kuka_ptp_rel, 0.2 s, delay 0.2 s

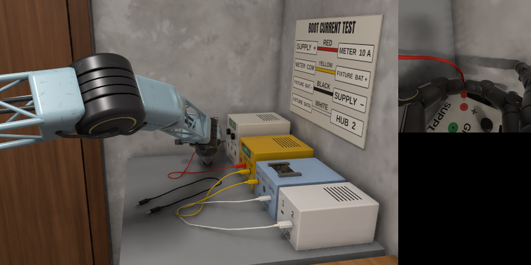R joints 11 82 54 60 22 12 -94, 1052 386 854, 53 73 -43, 21 38 90, 0, tips 0 -14 158, 30 95 176, 0 9 160, -30 95 176. Torso joints 465. Camera 390 -631 1261, 50 82 -28, 85 -52 0

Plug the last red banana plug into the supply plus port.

PTP_REL {A1 0.03, A2 -0.02, A3 0.03, A4 0.06, A5 0.00, A6 -0.04, A7 -0.02}
SET_thumb({thumb_x 0.0, thumb_y -1.9, thumb_z 1.2})
SET_middle({middle_x 0.0, middle_y 1.0, middle_z 1.0})
SET_ring({ring_x 0.0, ring_y -1.6, ring_z 0.5})
